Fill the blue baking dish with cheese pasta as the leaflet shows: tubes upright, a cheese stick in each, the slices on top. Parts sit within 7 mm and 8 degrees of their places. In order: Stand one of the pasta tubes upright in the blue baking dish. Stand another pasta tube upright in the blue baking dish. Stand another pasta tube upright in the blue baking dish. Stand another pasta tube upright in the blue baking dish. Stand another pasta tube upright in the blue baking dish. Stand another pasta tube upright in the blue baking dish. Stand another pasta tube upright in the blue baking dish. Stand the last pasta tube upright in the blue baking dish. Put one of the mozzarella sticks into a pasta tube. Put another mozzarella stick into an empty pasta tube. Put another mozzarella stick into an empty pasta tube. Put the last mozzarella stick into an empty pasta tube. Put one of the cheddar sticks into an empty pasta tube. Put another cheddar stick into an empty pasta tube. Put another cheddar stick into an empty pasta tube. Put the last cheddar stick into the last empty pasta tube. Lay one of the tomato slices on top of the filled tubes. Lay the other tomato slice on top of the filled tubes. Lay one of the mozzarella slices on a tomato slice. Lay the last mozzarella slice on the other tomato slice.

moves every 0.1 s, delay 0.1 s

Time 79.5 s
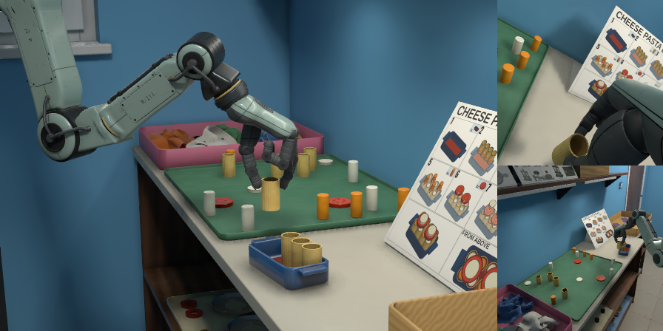C513 R508588600498600501600502498016t520531649i521579650m508554576r486552568e411570631

R500500472499503500500
R500500478500502500500
R500502484500502500500
R500505490
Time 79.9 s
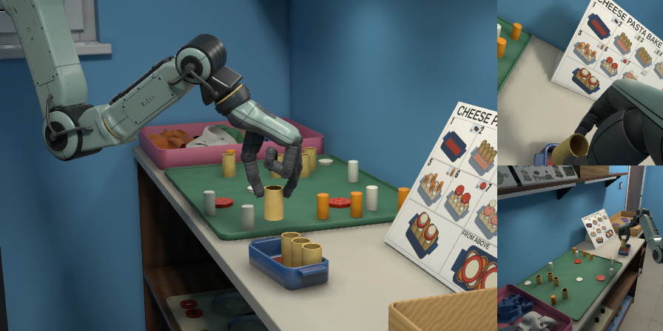C513 R508588587498600502600502494016t520531649i521579650m508554576r486552568e414569626

R500507497
R500506501
hold
Rt502510498
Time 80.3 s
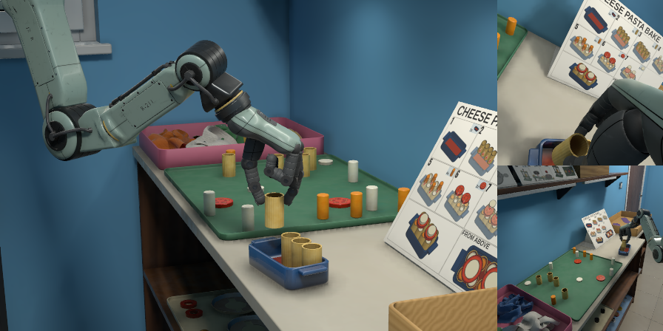C513 R509591584498600501600502493016t520531649i521579650m508554576r486552568e414569625

R500500500
hold
hold
R500501500
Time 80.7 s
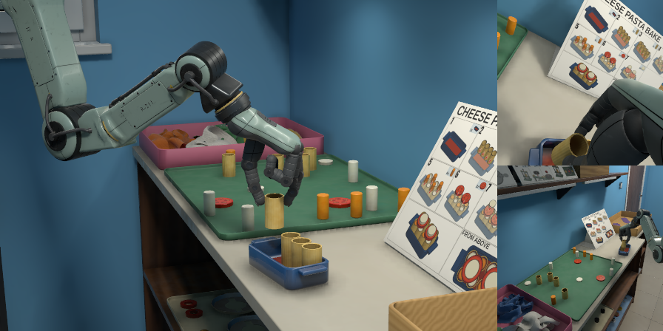C513 R509591584498600501600502493016t521531649i521579650m508554576r486552568e414569625

R499503500
R499505500
R500505500
R500505501
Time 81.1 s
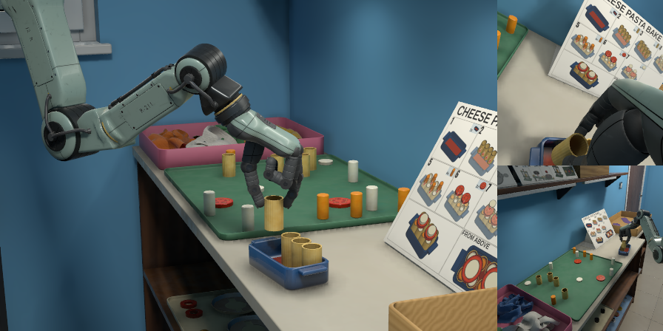C513 R508592584498600501600502493016t521531649i521579650m508554576r486552568e413569626

R500505501
R500505501
R500505500
R500505500
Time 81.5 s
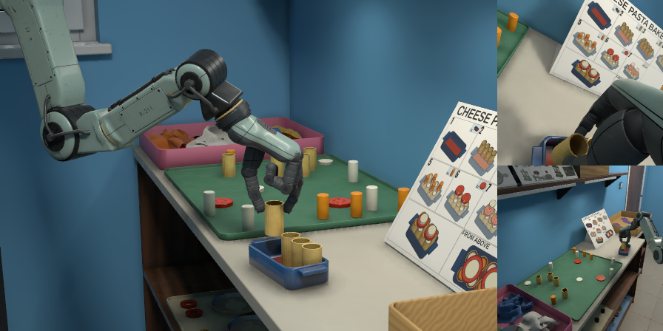C513 R508595585498600501600502493016t521531649i521579650m508554576r486552568e413569626

R500505500
R500505501
R500505501
R500505500
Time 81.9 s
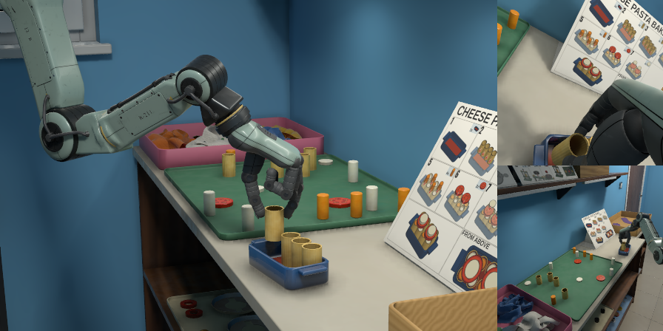C513 R508597585498600501600502493016t521531649i521579650m508554576r486552568e412569627

R500505500
R500504500
R499504500
R500505500
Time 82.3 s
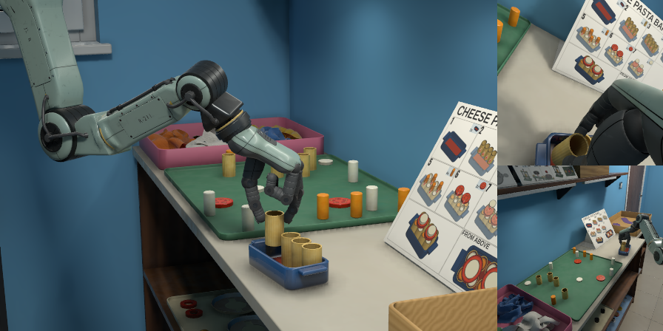C513 R509599585498600501600502493016t521531649i521579650m508554576r486552568e412570627

R502504501
R503503502
R503503502
R502503502
